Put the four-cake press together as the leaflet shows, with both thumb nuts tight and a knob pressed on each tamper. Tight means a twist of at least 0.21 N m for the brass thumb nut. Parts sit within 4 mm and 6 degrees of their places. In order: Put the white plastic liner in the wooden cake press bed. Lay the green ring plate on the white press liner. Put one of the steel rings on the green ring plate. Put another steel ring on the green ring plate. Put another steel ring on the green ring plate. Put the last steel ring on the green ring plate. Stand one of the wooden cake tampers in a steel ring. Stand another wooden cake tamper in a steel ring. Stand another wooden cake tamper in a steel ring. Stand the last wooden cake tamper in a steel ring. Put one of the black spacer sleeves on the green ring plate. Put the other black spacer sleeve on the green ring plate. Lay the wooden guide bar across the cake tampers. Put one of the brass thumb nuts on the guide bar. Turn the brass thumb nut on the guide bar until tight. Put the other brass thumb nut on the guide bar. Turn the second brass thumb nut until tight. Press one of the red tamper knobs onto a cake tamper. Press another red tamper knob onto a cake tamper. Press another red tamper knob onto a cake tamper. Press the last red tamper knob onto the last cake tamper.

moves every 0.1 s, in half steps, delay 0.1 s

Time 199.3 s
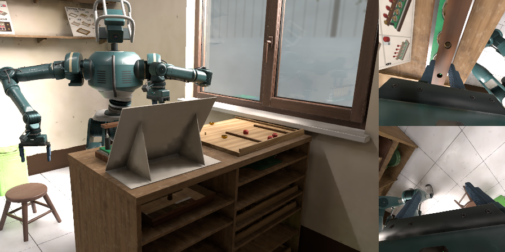C515 R313644618500600500401500485110e268545659 L467583600500600499430501572033e518541653

hold
L500502500
L500506500
L500510500
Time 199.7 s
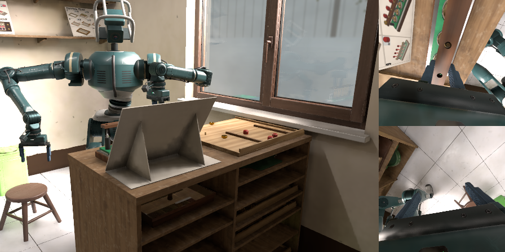C515 R313644618500600500401500485110e268545659 L467583600500600499430501572033e518541653

L500512500
L500512500
L500510503
L500510503
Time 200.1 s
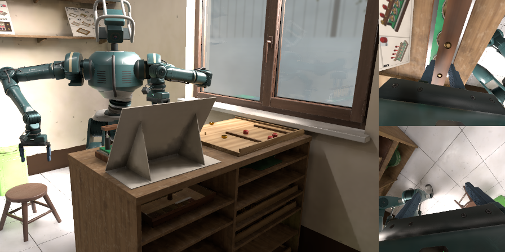C515 R313644618500600500401500485110e268545659 L467585600500600499430501572033e519542654

L500512500
L499512499
L499510499
L501510499
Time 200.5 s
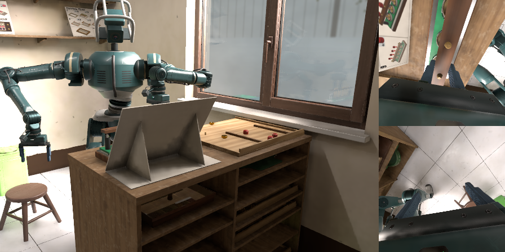C515 R313644618500600500401500485110e268545659 L467588600500600499430501572033e519543654

L501510499
L501508499
hold
hold
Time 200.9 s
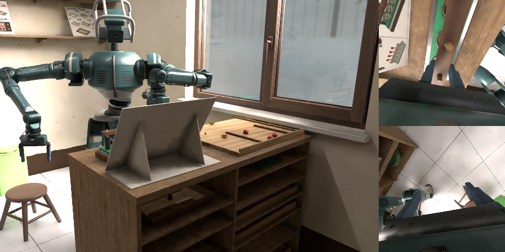C515 R313644618500600500401500485110e268545659 L467590600500600499430501572033e519544654

hold
L501498501
hold
hold
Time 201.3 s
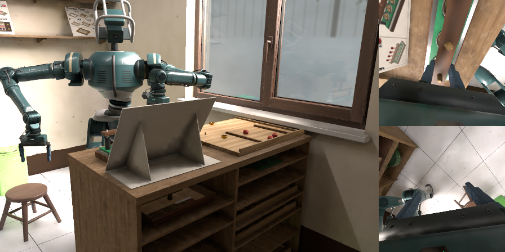C515 R313644618500600500401500485110e268545659 L467590600500600499430501572033e519544654

hold
hold
L499500501
L499502501
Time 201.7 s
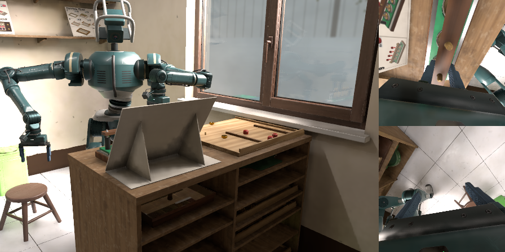C515 R313644618500600500401500485110e268545659 L467590600500600499430501572033e519544654

L499506501
L500508500
L500510500
L500510500
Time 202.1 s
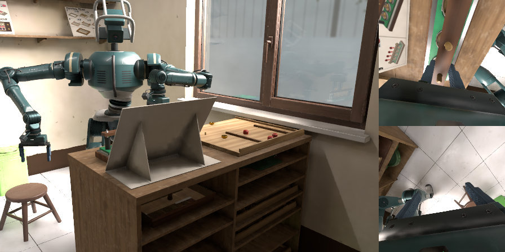C515 R313644618500600500401500485110e268545659 L467591600500600499430501572033e519544654

L500510500
L500506500
hold
hold
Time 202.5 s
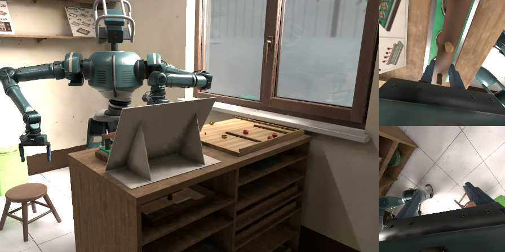C515 R313644618500600500401500485110e268545659 L467593600500600499430501572033e519545655

L500502500500500500515
L500502500500500500513
hold
hold
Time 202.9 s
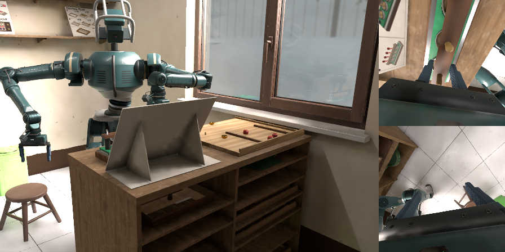C515 R313644618500600500401500485110e268545659 L467593600500600499430501572046e519545655

hold
hold
L501486499
L501470499
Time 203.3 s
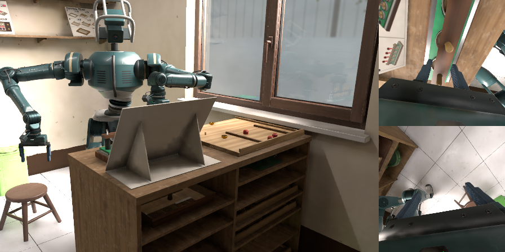C515 R313644618500600500401500485110e268545659 L467593600500600499430501572046e519545655

L500452500
L501442501500498500500
L513440507500492500500
L529446516500486500500
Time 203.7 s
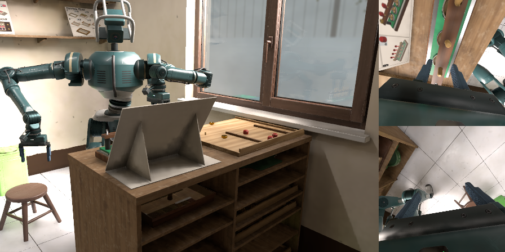C515 R313644618500600500401500485110e268545659 L468582601500600499430501571046e519540654

L548468526500476500500
L562490535503470500500
L567502538503466500500
L570504538500466500500
